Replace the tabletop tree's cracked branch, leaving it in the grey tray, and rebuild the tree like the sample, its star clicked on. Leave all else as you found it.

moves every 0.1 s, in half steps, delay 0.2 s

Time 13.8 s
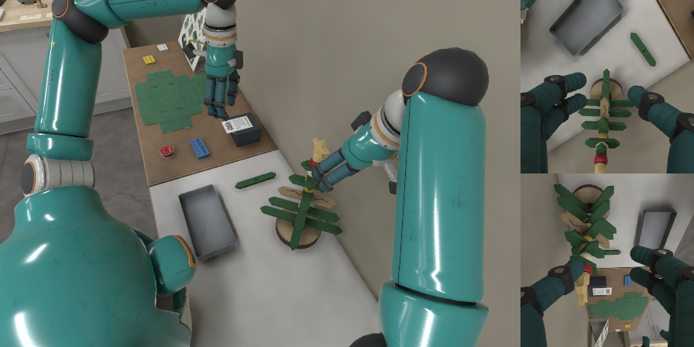C551 R538592328483595525411496454044t500469646i512530647m488530647e531576250 L482593378498600497532504595040t500529646i512472647m488472647e411554392

hold
hold
hold
hold
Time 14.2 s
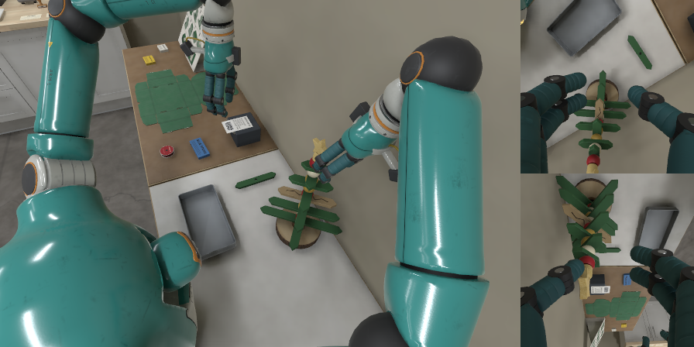C551 R537592331483595525412497452044t500469646i512530647m488530647e535576254 L480593379499600497530503595040t500529646i512472647m488472647e410554393

hold
hold
hold
hold
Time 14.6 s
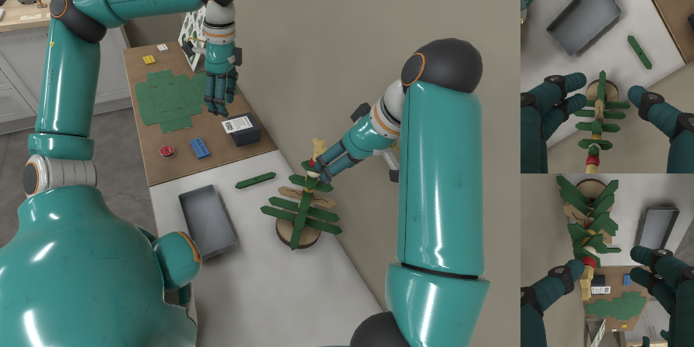C551 R538592331482595525412496452044t500469646i512530647m488530647e535576254 L481593379498600497530504595040t500529646i512472647m488472647e410554393

hold
R501504518t500506500i500495500m500495500
R502508540
R500516564i500495500m500495500
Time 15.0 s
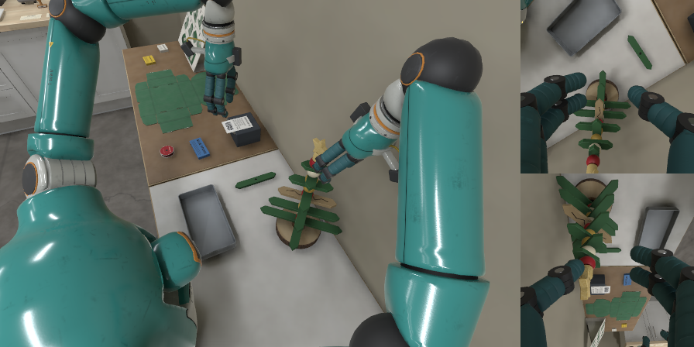C551 R538592331482595525412496452044t500469646i512530647m488530647e535576254 L481593379499600497530504595040t500529646i512472647m488472647e410554393

R501520577501500498500t500506498i500496499m500496499
R502518565t500501500i500499500m500499500
R503514545i500499500m500499500
R501506521
